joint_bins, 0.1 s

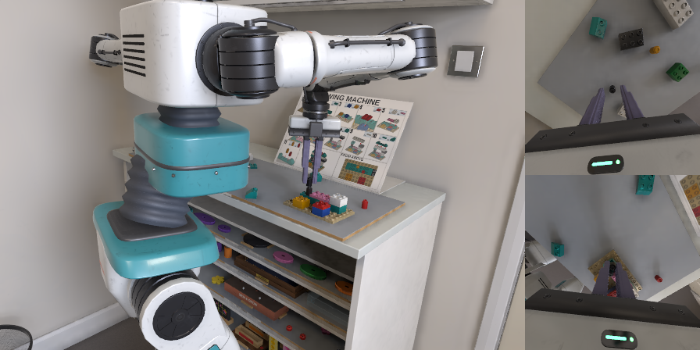R joints 96 10 -104 99 -86 76 29, 385 15 73, 0 0 -100, 86 -51 0, 14. L joints 91 107 -104 98 -92 78 -29, 263 606 48, 0 0 -100, -35 -94 0, 38. Torso joints 353. Base. Camera -243 -771 395, 50 81 -30, 86 -51 5

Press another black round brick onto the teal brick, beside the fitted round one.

127 128 127 128 127 127 128 1 128 128 128 128 128 128 128 75 128 128 128 128
